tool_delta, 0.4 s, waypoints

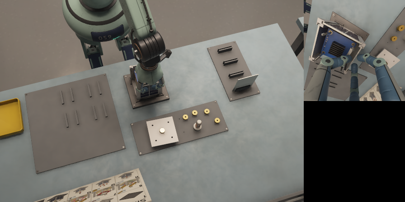R -9 1025 523, -1 100 0, 27 0 -96, 17, tips 0 -15 144, 15 8 147, -15 8 146. Base. Camera 1136, 0 91 41, 100 0 0

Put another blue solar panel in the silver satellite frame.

R502498481500500499508t500487506i500500500m500500500 B500500500
